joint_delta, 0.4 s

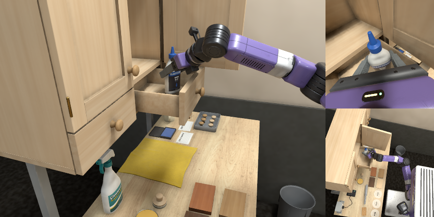R joints 77 96 -70 91 55 -72 -131, 927 -427 1426, 69 -46 -56, -55 -83 0, 64. Torso joints 580. Camera 634 450 1722, 32 -84 -44, -94 -34 -2

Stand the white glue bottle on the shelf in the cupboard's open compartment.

R493519516483519488487490
